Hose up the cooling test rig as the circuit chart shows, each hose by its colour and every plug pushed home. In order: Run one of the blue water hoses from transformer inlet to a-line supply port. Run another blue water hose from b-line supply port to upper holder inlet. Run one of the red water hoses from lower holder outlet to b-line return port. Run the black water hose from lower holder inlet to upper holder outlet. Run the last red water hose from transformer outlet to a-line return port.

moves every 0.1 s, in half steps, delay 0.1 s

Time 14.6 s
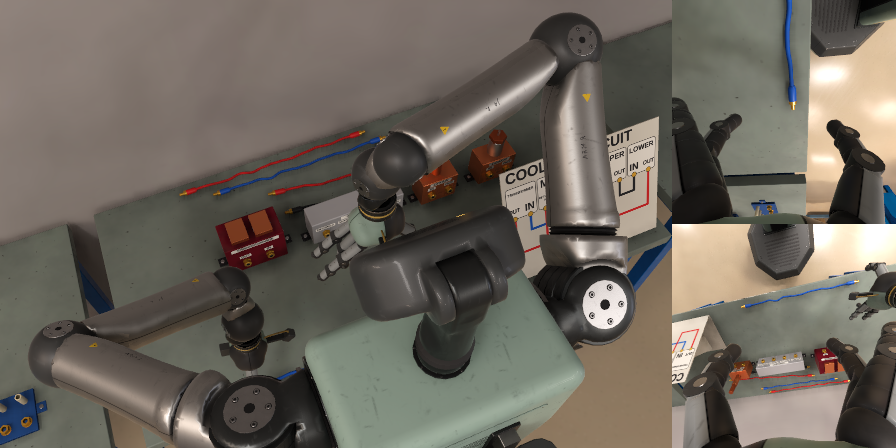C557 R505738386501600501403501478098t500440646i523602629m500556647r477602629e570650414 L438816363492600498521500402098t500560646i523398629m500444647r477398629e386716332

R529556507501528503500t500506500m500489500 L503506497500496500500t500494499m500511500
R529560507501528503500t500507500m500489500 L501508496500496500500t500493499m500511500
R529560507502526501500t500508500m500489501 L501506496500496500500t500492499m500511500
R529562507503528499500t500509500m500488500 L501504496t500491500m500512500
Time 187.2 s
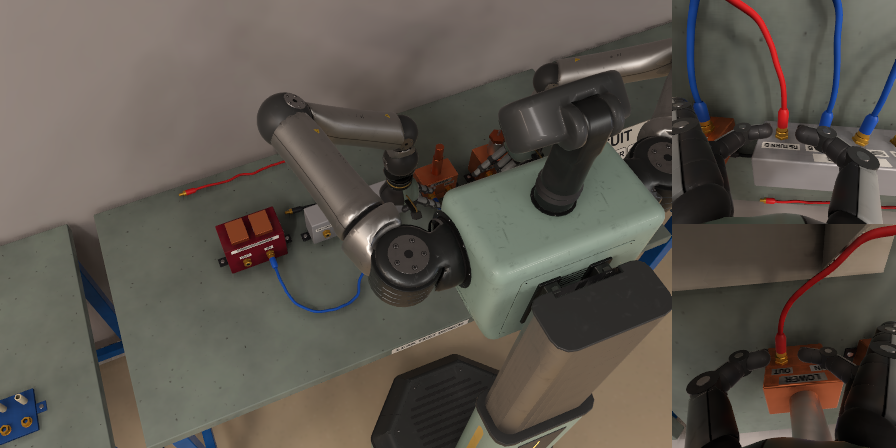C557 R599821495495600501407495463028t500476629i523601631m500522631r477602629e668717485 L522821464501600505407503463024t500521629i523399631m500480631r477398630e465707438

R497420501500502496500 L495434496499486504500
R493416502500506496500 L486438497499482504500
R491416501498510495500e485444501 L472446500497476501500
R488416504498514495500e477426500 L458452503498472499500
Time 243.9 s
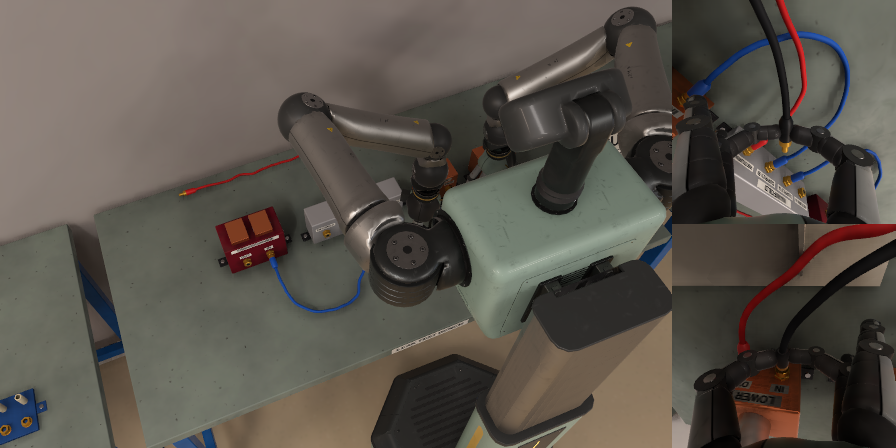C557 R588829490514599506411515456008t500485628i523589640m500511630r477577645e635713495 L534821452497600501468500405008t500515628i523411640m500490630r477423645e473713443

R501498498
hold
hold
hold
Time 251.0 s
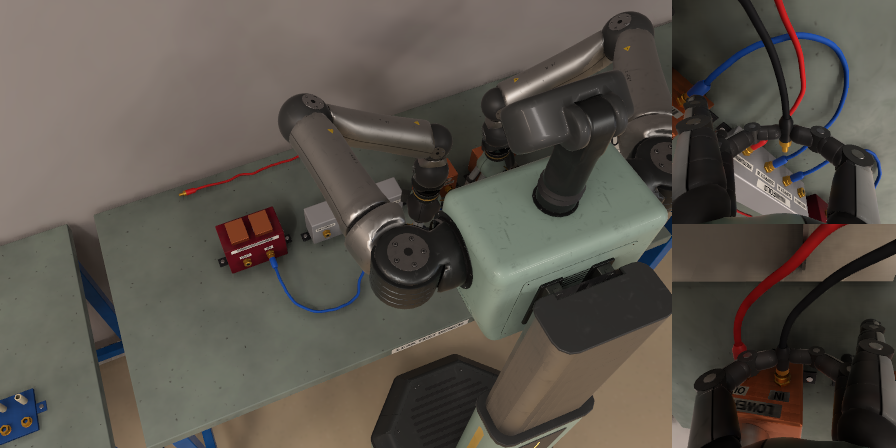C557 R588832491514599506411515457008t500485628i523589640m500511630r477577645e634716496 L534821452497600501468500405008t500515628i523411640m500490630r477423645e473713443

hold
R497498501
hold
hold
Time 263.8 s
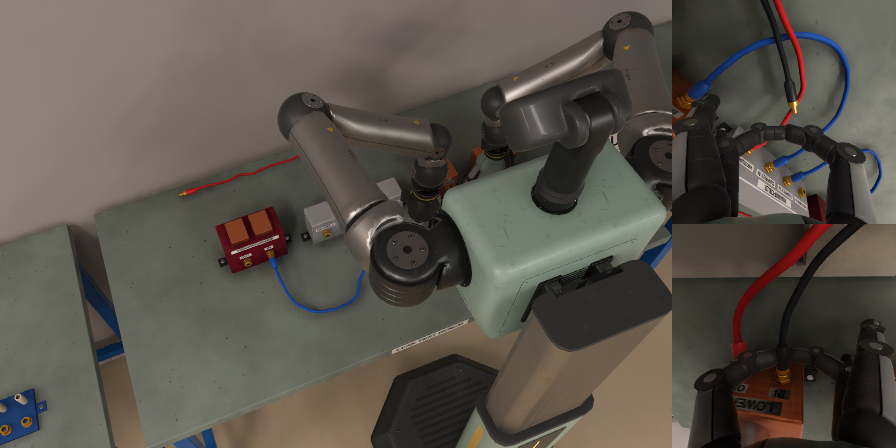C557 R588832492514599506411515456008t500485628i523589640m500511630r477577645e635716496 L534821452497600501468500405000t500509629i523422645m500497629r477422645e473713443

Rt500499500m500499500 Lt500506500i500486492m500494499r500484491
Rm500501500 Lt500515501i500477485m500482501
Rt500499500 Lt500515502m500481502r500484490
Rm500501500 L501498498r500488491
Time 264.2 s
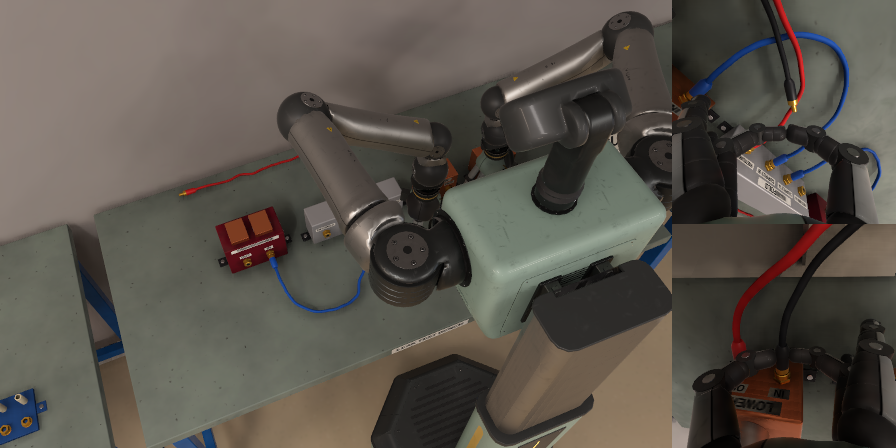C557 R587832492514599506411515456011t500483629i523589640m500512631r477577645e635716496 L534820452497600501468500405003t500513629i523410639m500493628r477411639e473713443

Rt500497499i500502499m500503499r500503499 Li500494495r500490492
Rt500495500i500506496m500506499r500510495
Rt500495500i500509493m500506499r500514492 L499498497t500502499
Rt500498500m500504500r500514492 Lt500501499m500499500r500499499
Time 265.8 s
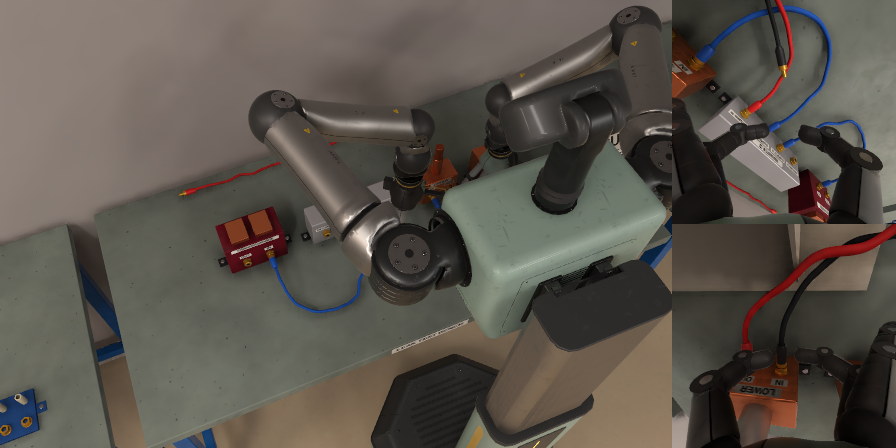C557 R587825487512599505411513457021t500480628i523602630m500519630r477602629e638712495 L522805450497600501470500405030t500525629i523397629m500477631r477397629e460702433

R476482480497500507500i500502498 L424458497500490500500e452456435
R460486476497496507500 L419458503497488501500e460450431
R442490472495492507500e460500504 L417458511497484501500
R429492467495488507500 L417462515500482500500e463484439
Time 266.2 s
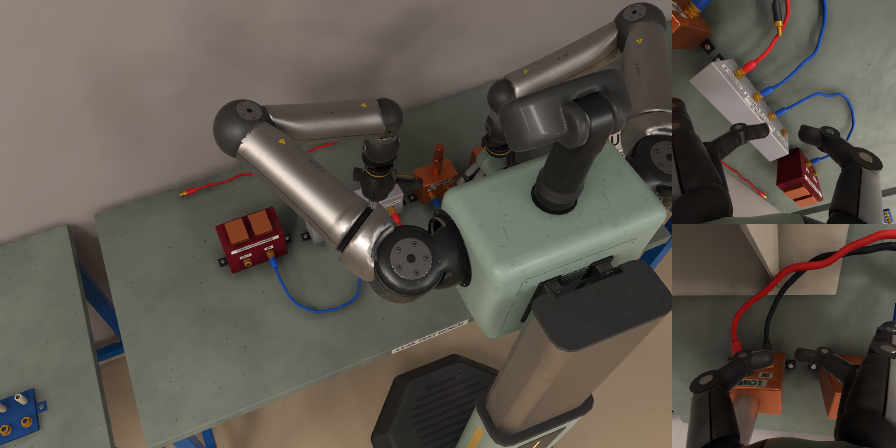C557 R581821483506600503410507456021t500480628i523601631m500519630r477602629e637711495 L505795451497600501478500403030t500525629i523397629m500477631r477397629e449692418

R422492464497486507500 L422466519500482500500
R428494464497484507500 L431476523499484502500
R444496466495482507500 L446484524499484502500
R454494470495478507500 L458486525502484501500
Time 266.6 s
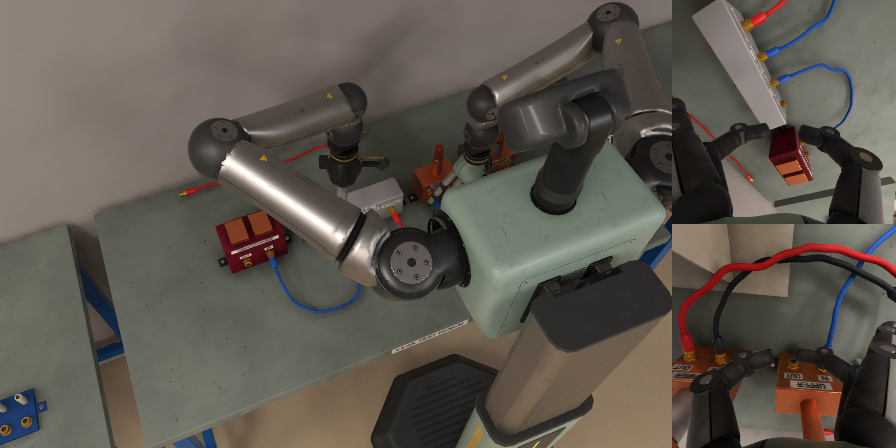C557 R565820476501600501415501447021t500480628i523601631m500519630r477602629e624711496 L488788455497600500491500400030t500525629i523397629m500477631r477397629e442690407

R461496468495474507500 L465490525502486501500
R464496465495470507500 L467492524499486502500
R467494464496468505500 L472492523499486502500
R471496463496466505500 L474494524500486500500
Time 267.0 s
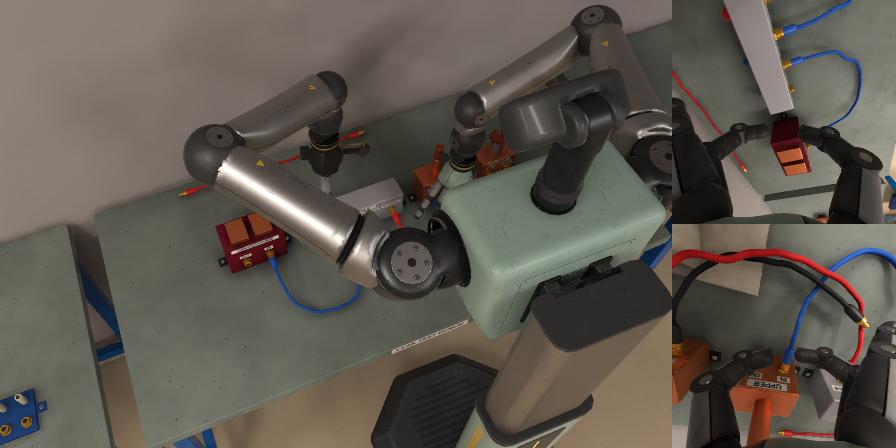C557 R555819468497600497427496431021t500480628i523601631m500519630r477602629e617712496 L479786461497600500502500400030t500525629i523397629m500477631r477397629e441690405

R476498463494464504500 L474496522502486501500e505496508
R478498464495464502500 L479498522502488501500
R479498464497466503500 L481498523500488500500
R481500467497468503500e471496493 L483500521499488502500
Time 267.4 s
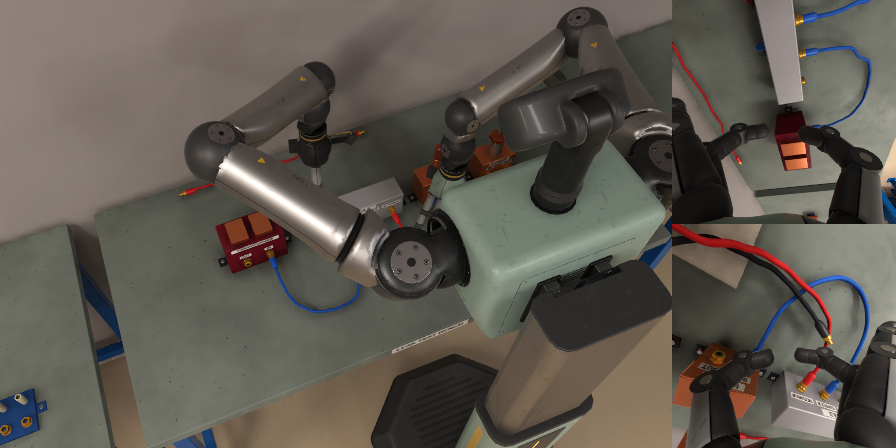C557 R549818461496600492449491414021t500480628i523601631m500519630r477602629e610712495 L472785466497600500513500401030t500525629i523397629m500477631r477397629e441689406

R482500468495468502500 L483498521499488502500e510502514
R484500470495470502500 L484496520502488501500
R485502473495470502500 L486496520502490501500
R490506475496474500500 L488502515500492500500
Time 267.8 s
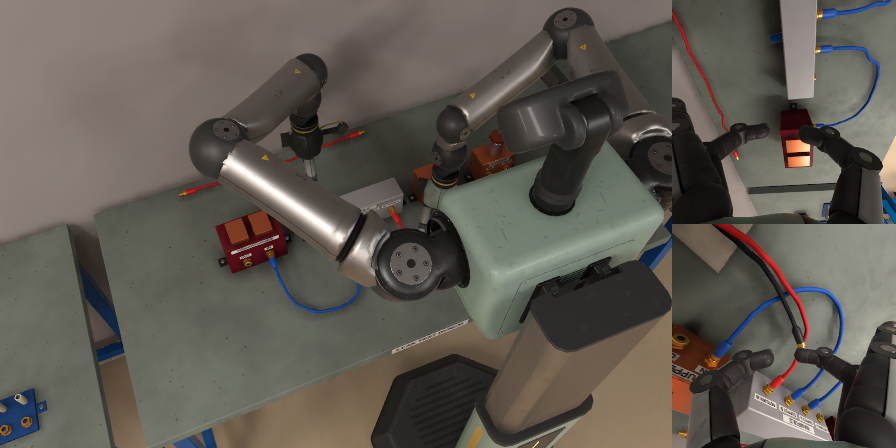C557 R544818454496599488471488405021t500480628i523601631m500519630r477602629e603711493 L468785472497600499522500402030t500525629i523397629m500477631r477397629e443690408

R491502477497478501500 L491498514500492500500
R493504478497480501500 L494496510500492500500
R496504483498484499500 L499496508
R498502489500488500500 L500496506501496503500
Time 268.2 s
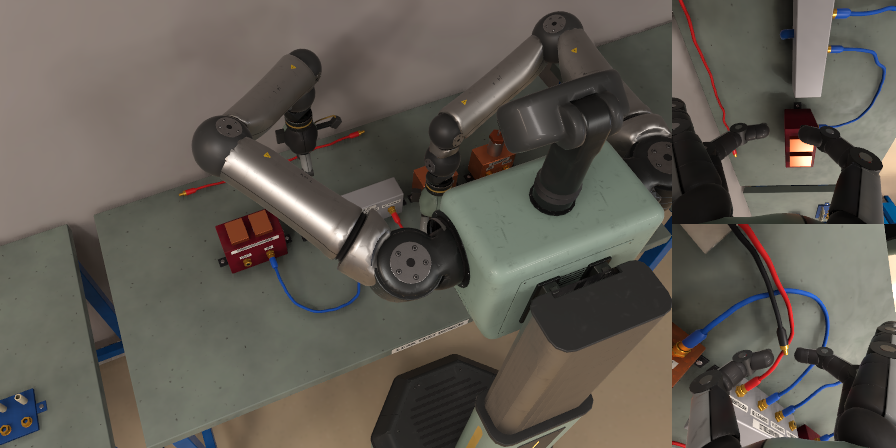C557 R542820449499599485489485402021t500480628i523601631m500519630r477602629e598712492 L465786475497600499528499404030t500525629i523397629m500477631r477397629e443691410

R500500494 L501498503
R501498496499498502500 L502498501500500500500
hold
hold
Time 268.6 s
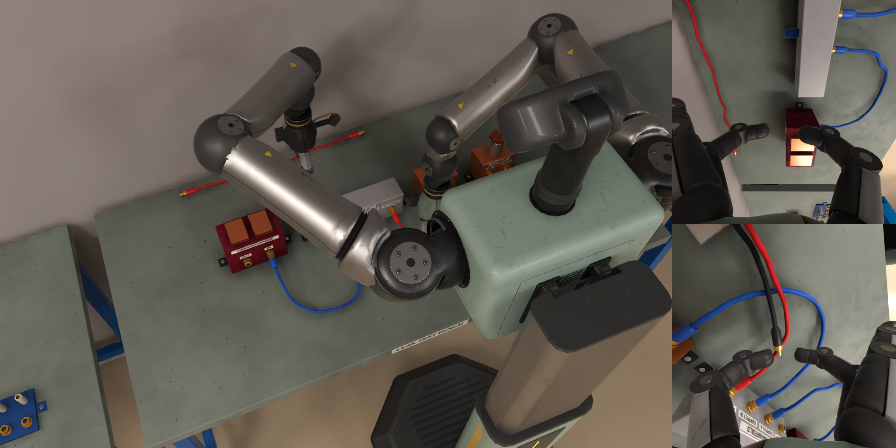C557 R541820447499599485495485401021t500480628i523601631m500519630r477602629e597712491 L465785476497600499530500405030t500525629i523397629m500477631r477397629e444691411

hold
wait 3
R504500500 L504498500
L506496500
hold
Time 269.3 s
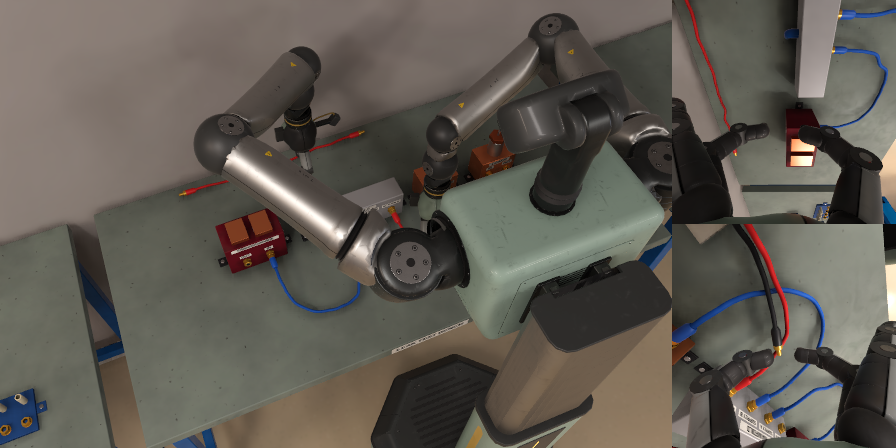C557 R541820447499599484495484401021t500480628i523601631m500519630r477602629e597712491 L465785476497600499530500404030t500525629i523397629m500477631r477397629e444691411

hold
R503500497500498500500t500499500
R505514498501498503500t500496500m500503500
R507530498500498504500
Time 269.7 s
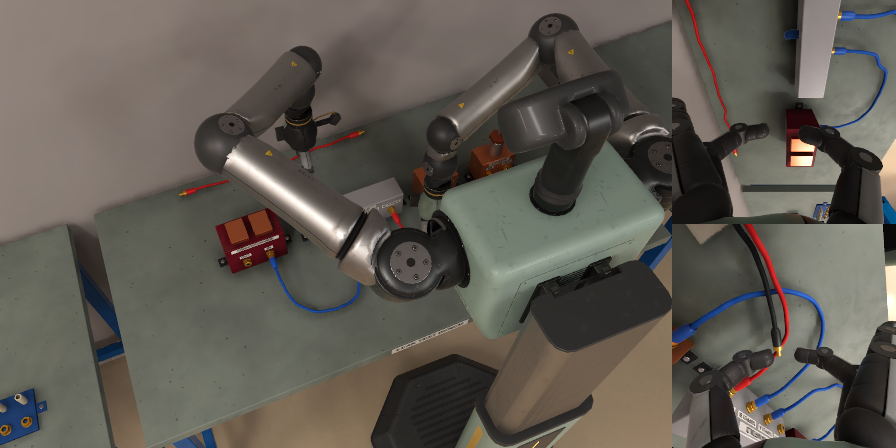C557 R541821447499599484496484401021t500480629i523601631m500519630r477602629e597712491 L465785476497600499530500404030t500525629i523397629m500477631r477397629e444691411

R507540498500498504500
R505542498
R503538499
R502530501
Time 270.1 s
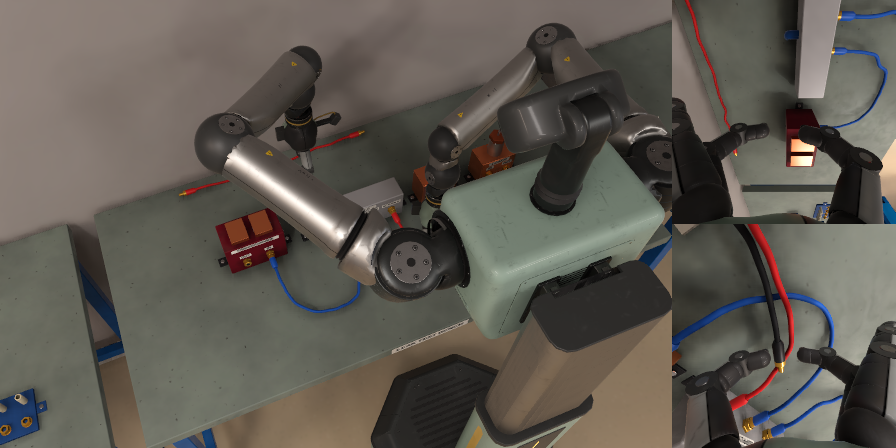C557 R542830447497599484497484401027t500477628i523601631m500521630r477602629e597718492 L465785476497600499530500404030t500525629i523397629m500477631r477397629e444691411

R502518501499500502500
hold
L503498497
hold
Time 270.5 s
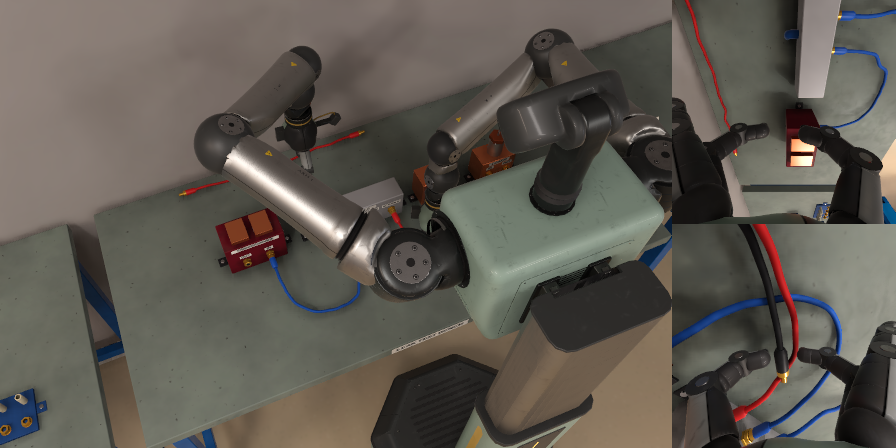C557 R542833447497599484497484401027t500476628i523601631m500521630r477602629e597722492 L465785476497600499530500404030t500525629i523397629m500477631r477397629e444691411

R503498499
L503498499
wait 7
R500502500
R498504499
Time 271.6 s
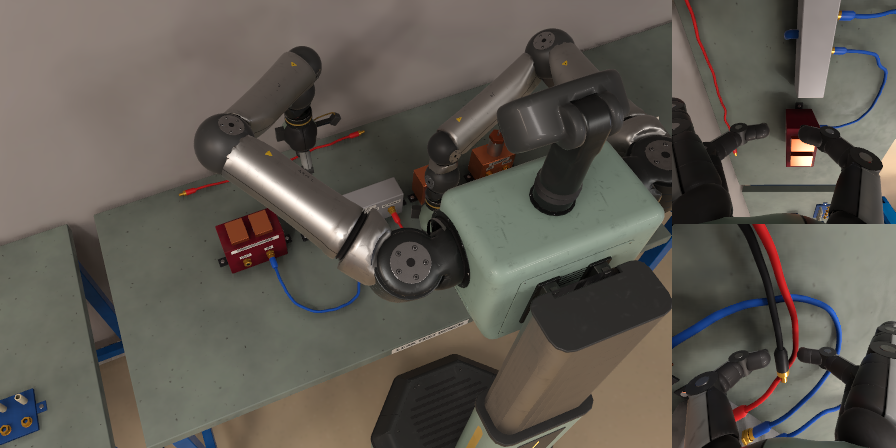C557 R542833447497599484497484401027t500476628i523601631m500521630r477602629e598722492 L465785476497600499530500404030t500525629i523397629m500477631r477397629e444691411

hold
hold
R503498499
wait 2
Rt500504500i500502498m500497500
Rt500506500m500495500
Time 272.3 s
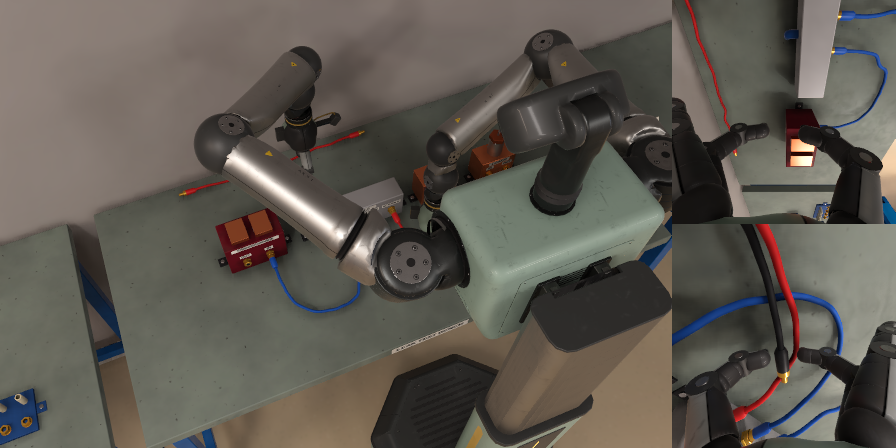C557 R541834447497599484497484401027t500476628i523601631m500521630r477602629e597722491 L465785476497600499530500404030t500525629i523397629m500477631r477397629e444691411

hold
Rm500495500
Rm500495500
Rt500502500m500495500
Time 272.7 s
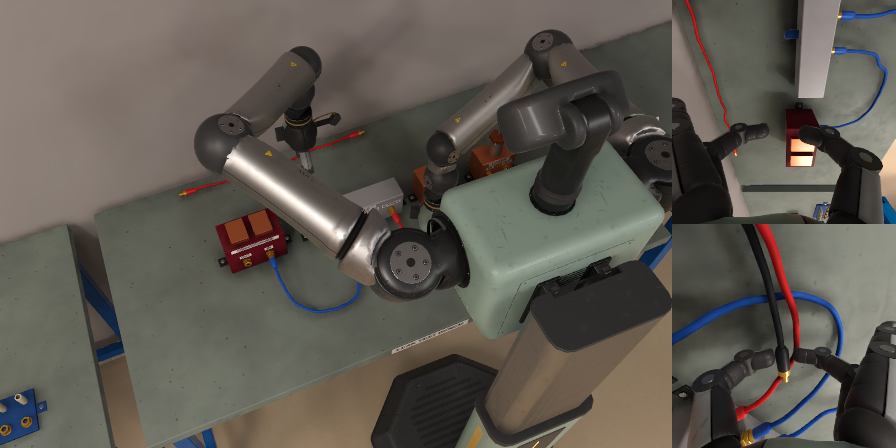C557 R541834447497599484497484401017t500482629i523600631m500516630r477602629e597722491 L465785476497600499530500404030t500525629i523397629m500477631r477397629e444691411

Rt500503500m500495500
Rt500504500m500495500
Rt500499500m500499500
Rt500501499i500501499m500497498r500499501
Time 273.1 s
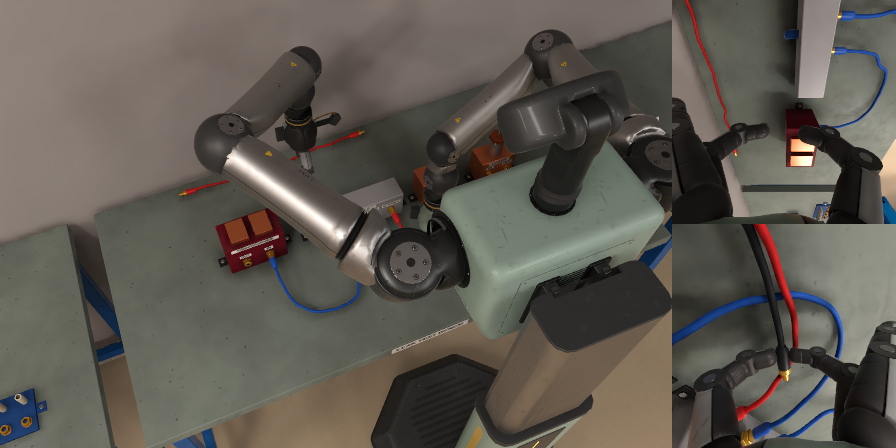C557 R541834447497599484497484401011t500484629i523600631m500512631r477602629e597722491 L465785476497600499530500404030t500525629i523397629m500477631r477397629e444691411

Ri500498502m500496497r500494505
Rt500503499i500496503m500495498
Rt500503499i500496503r500494505
Ri500496503r500494505
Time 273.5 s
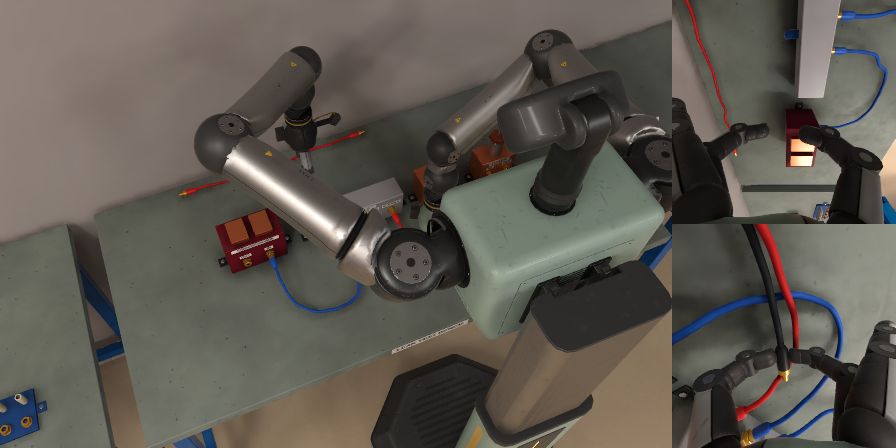C557 R541834447497599484497484401010t500483629i523597634m500511630r477597633e597722491 L465785476497600499530500404030t500525629i523397629m500477631r477397629e444691411

Ri500495504r500493505
Rt500503499i500495504
Ri500496502r500497502
Ri500500499r500497502
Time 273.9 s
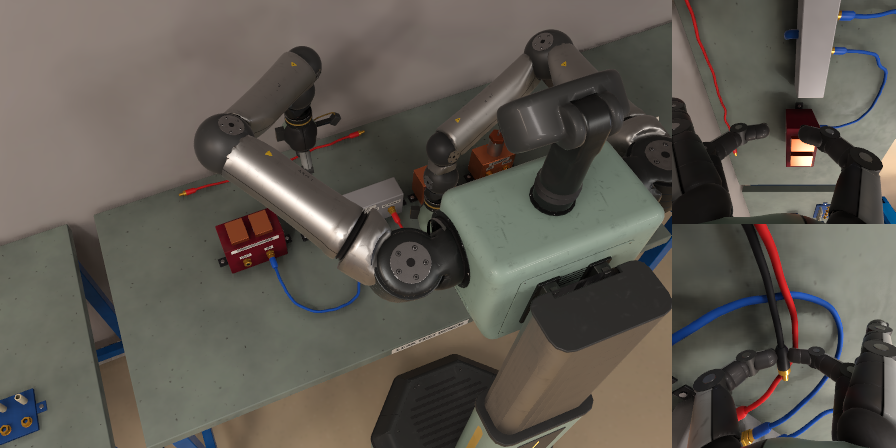C557 R541834447497599484497484401010t500484629i523592638m500511631r477590639e597722491 L465785476497600499530500404030t500525629i523397629m500477631r477397629e444691411

hold
Rt500501499i500502499m500498499r500499501
Rt500499500i500497503m500499500r500501499
Ri500496503m500501500
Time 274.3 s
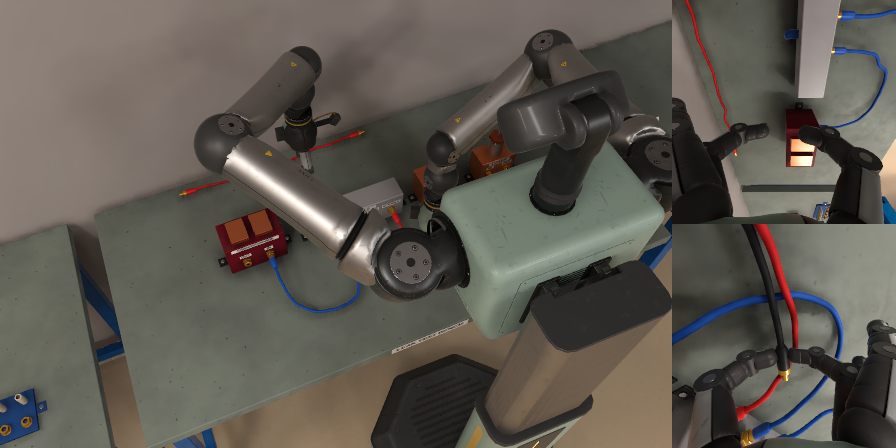C557 R541834447497599484497484401010t500484629i523593637m500511631r477589640e597722491 L465785476497600499530500404030t500525629i523397629m500477631r477397629e444691411

Rt500499500i500498501
Rt500499500m500502500
Rt500498500i500504498
Rt500495500m500505500r500501499
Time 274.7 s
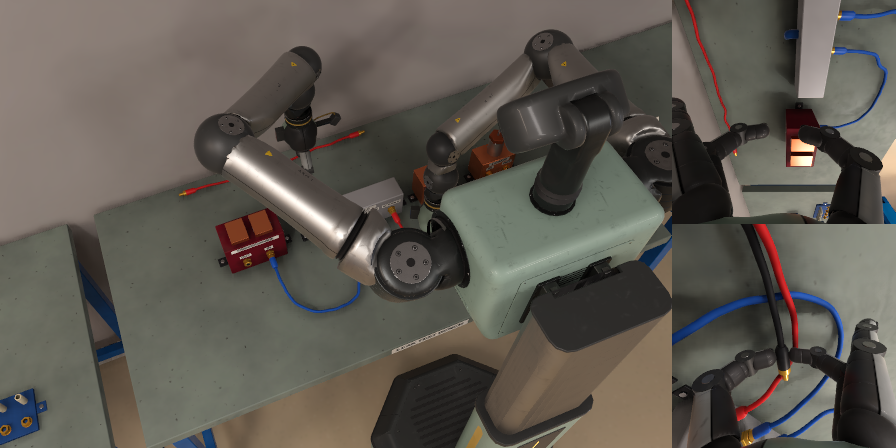C557 R541834447497599484497484401013t500482629i523587641m500513631r477590639e597722491 L465785476497600499530500404030t500525629i523397629m500477631r477397629e444691411

Rt500494500i500506496m500507500r500507496
Rt500496500i500508494r500509493
Rt500499500i500509493r500509493
Ri500508493r500507495
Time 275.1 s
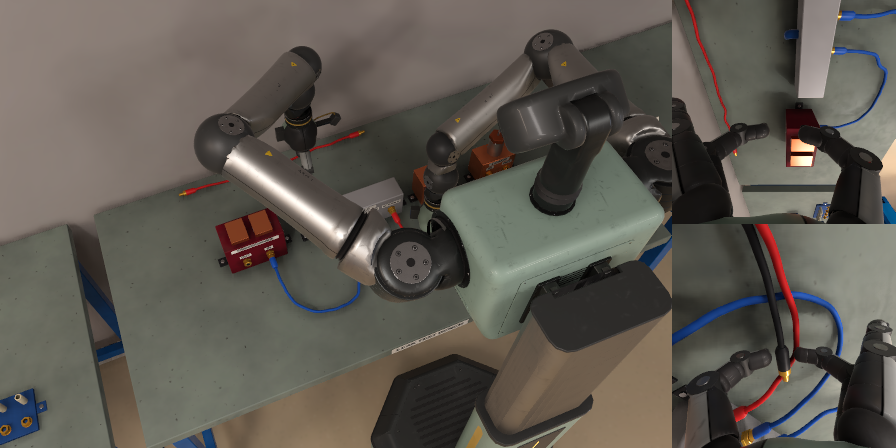C557 R541834447497599484497484401023t500478629i523595636m500519631r477596634e597722491 L465785476497600499530500404030t500525629i523397629m500477631r477397629e444691411

Ri500507494
Ri500506494r500503498
Ri500504496
Ri500504496
Ri500502498
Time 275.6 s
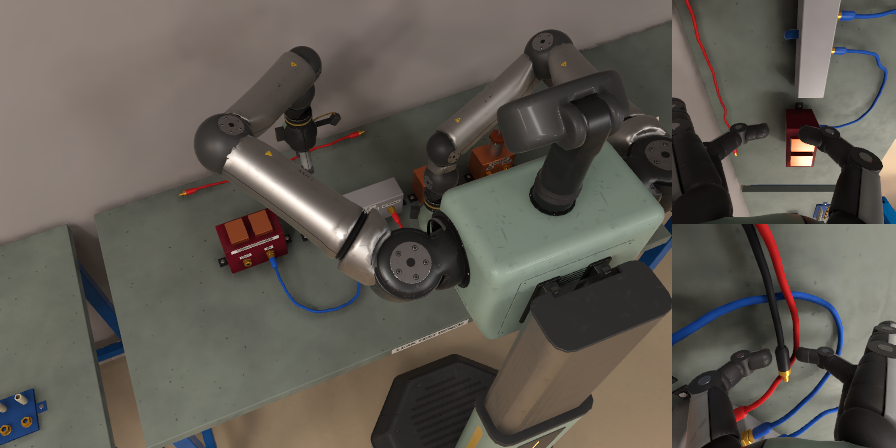C557 R541834447497599484497484401024t500478629i523599633m500520631r477603629e597722491 L465785476497600499530500404030t500525629i523397629m500477631r477397629e444691411

Ri500502498
R503500499
R503504499
R501506498i500502498
R501504496
R501502496
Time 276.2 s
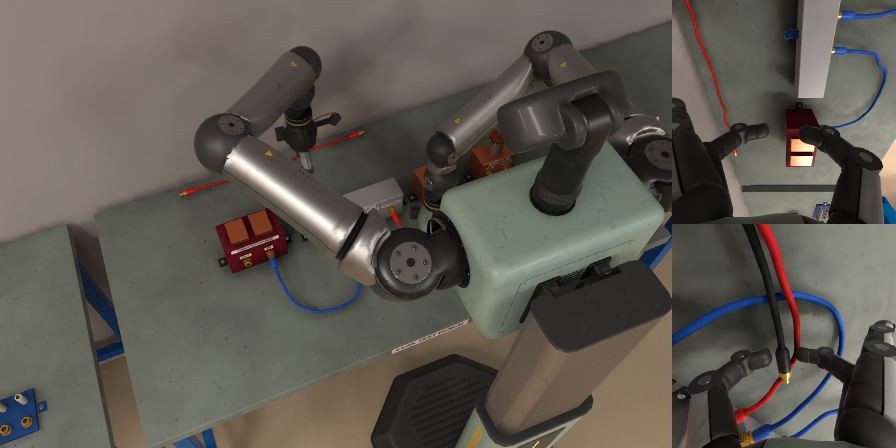C557 R541834447497599484497484401024t500478629i523597634m500520631r477602629e597723491 L465785476497600499530500404030t500525629i523397629m500477631r477397629e444691411

Ri500504497
R503500499
hold
Ri500504496
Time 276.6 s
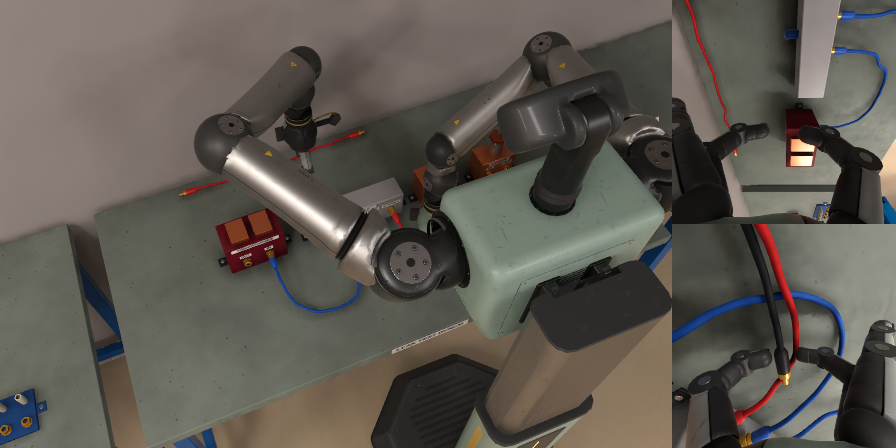C557 R541835447497599484497484401024t500478629i523597634m500520631r477602629e596723491 L465785476497600499530500404030t500525629i523397629m500477631r477397629e444691411

Ri500504496
hold
Rt500504500m500496500
Rt500505500m500494500
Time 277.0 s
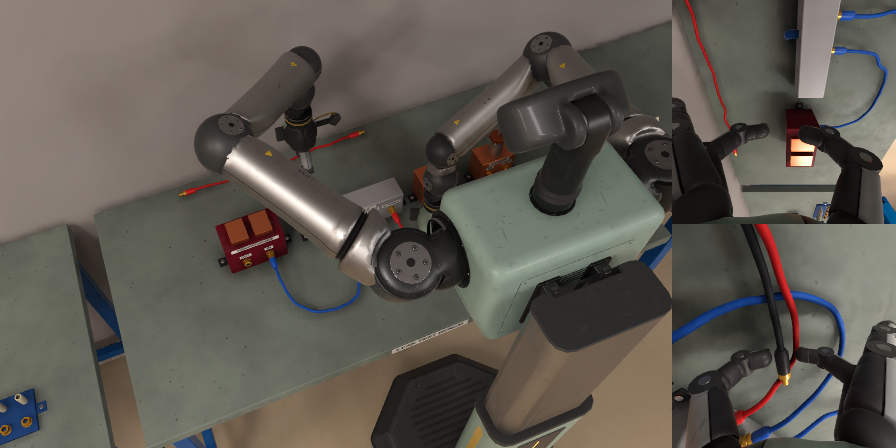C557 R541835447497599484497484401024t500478629i523599633m500520631r477602629e597723491 L465785476497600499530500404030t500525629i523397629m500477631r477397629e444691411

Rt500505500
Rt500504500m500494500
Rt500503500m500494500
Rt500503500m500494500
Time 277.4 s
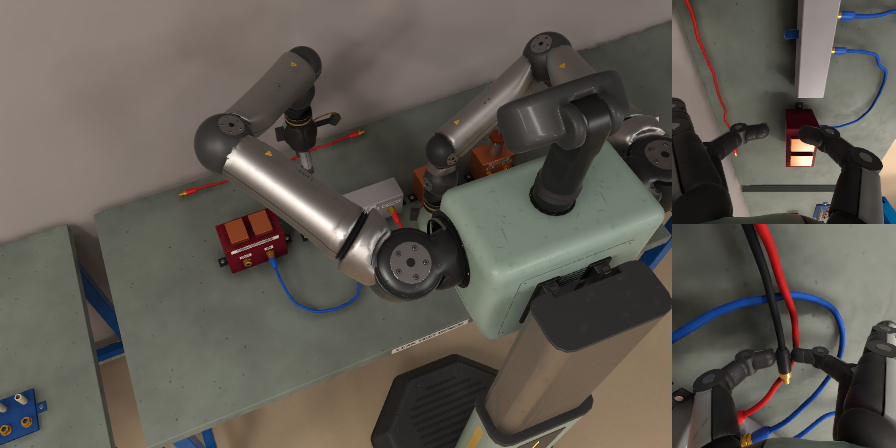C557 R541835447497599484497484401014t500483629i523599633m500514631r477602629e597723491 L465785476497600499530500404030t500525629i523397629m500477631r477397629e444691411

Rt500500499i500504497m500497498
Rt500501498i500501499m500496496r500497502
Ri500498501r500495504
Rt500504498i500496504m500494497r500494505
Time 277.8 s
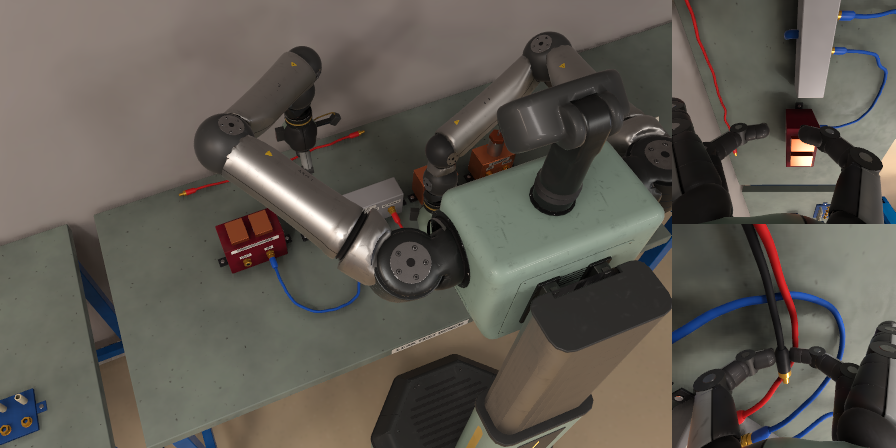C557 R541835447497599484497484401011t500483629i523600631m500512631r477602630e597723491 L465785476497600499530500404030t500525629i523397629m500477631r477397629e444691411

Ri500494505r500494505
Ri500494505r500494505
Ri500494504r500494504
Ri500499501m500495498r500497502
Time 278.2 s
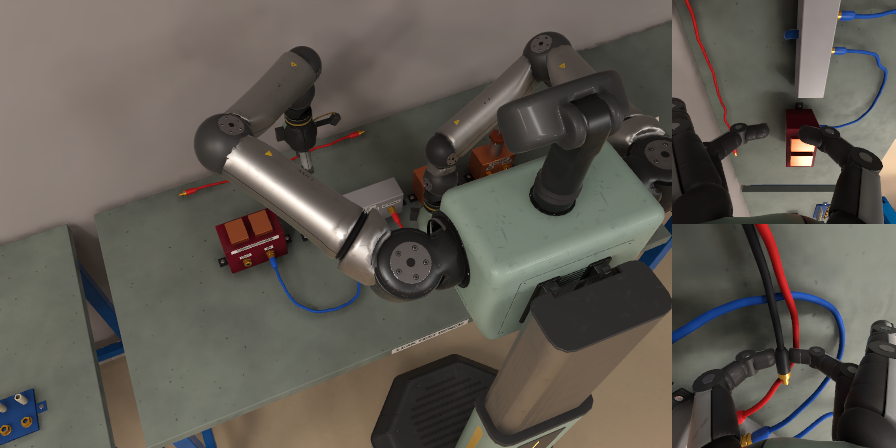C557 R541835447497599484497484401010t500483629i523595636m500511630r477595636e597723491 L465785476497600499530500404030t500525629i523397629m500477631r477397629e444691411

Ri500500499
Rt500506497i500499500m500490495r500498501
Rt500511494i500500499m500483490r500497502
Rt500514492i500501499m500479486r500495503
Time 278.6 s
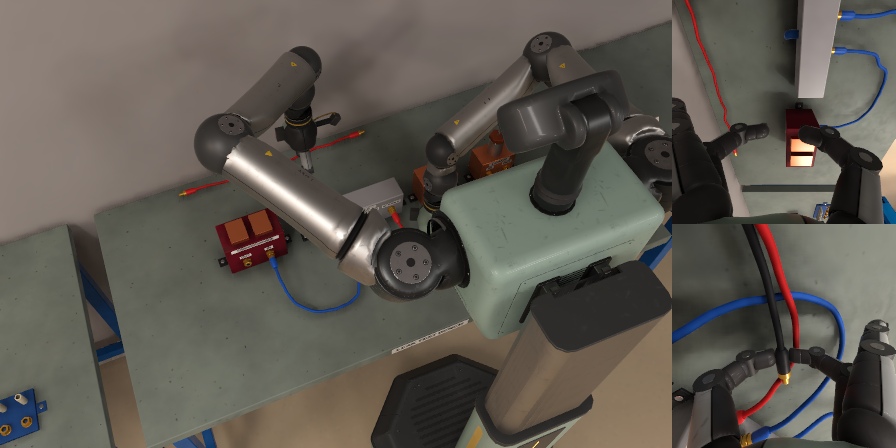C557 R541835447497599484497484401010t500483629i523591638m500511630r477591638e597723491 L465785476497600499530500404030t500525629i523397629m500477631r477397629e444691411

Rt500514492i500502498m500479486r500494504
Ri500502499r500494503
Ri500502499r500495503
Ri500502499
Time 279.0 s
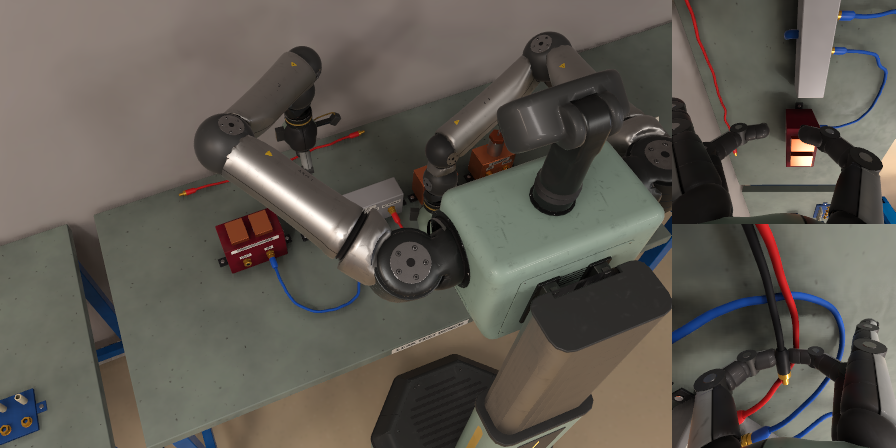C557 R541835447497599484497484401008t500484628i523587641m500510630r477585642e597723491 L465785476497600499530500404030t500525629i523397629m500477631r477397629e444691411

Rr500496502
hold
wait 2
R502498501r500498501
R502496501
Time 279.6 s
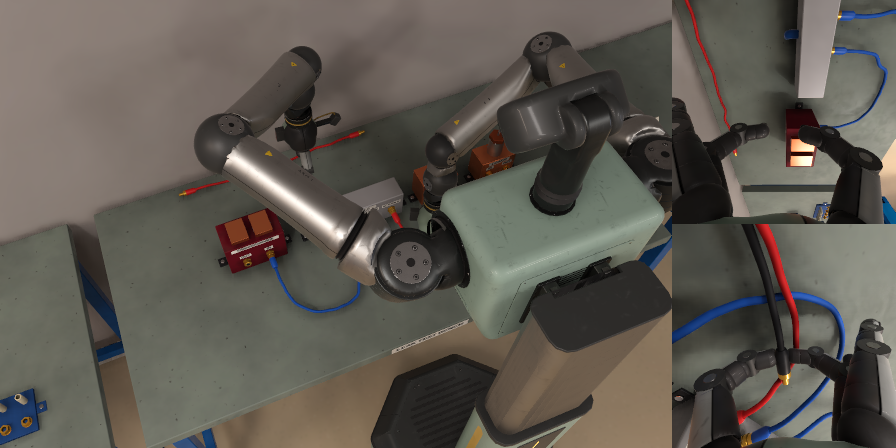C557 R541835447497599484497484401008t500484628i523589640m500510630r477580644e597723491 L465785476497600499530500404030t500525629i523397629m500477631r477397629e444691411

hold
R503496499
R503494499
R503492499502502501500
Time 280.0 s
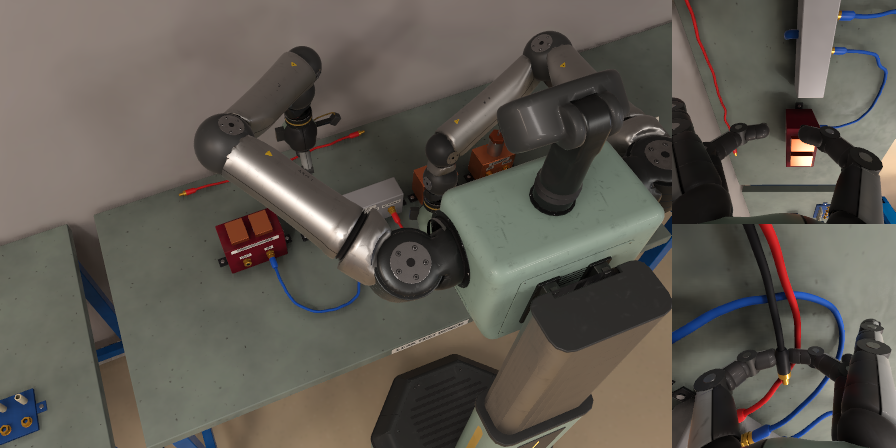C557 R541834447497599484497484401008t500484628i523589640m500510630r477578645e597723491 L465785476497600499530500404030t500525629i523397629m500477631r477397629e444691411

R503492499
R504492500
R504492500500502500500
R504490501
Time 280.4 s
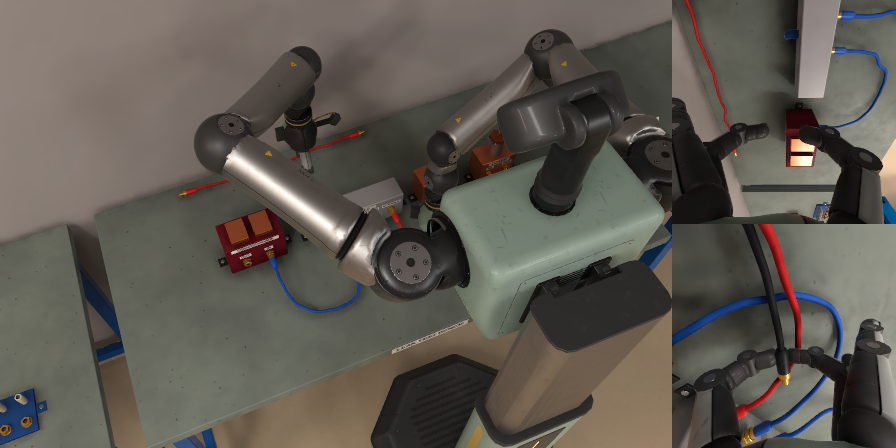C557 R541833447496599485496485401008t500484628i523589640m500510630r477578645e597722491 L465785476497600499530500404030t500525629i523397629m500477631r477397629e444691411

R504490501500502500500
R503490499500504500500
R503490499
R502492501500504500500
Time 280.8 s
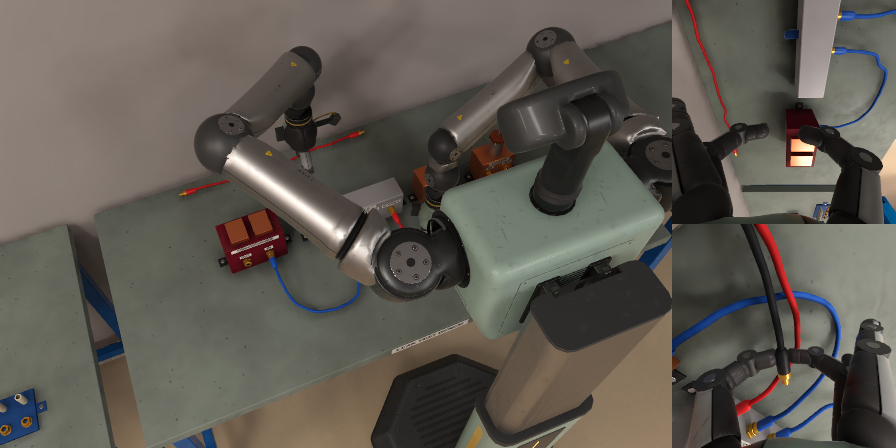C557 R541831448496599485494485401008t500484628i523589640m500510630r477578645e598721492 L465785476497600499530500404030t500525629i523397629m500477631r477397629e444691411

R504492501
R504490501499504502500
R504490501499506502500
R503492503500508500500
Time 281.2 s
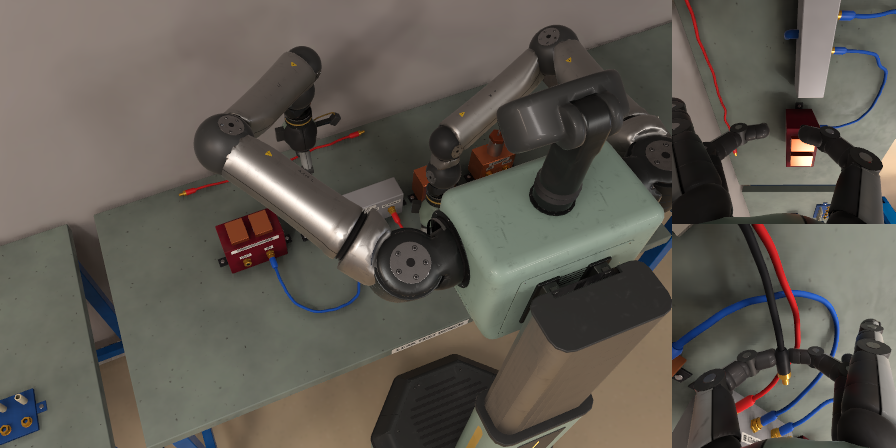C557 R542829448495599485491484402008t500484628i523589640m500510630r477578645e599720492 L465785476497600499530500404030t500525629i523397629m500477631r477397629e444691411

R505492504500508500500
R504490506500508500500e506490502
R506492507502510501500
R508492507502512501500
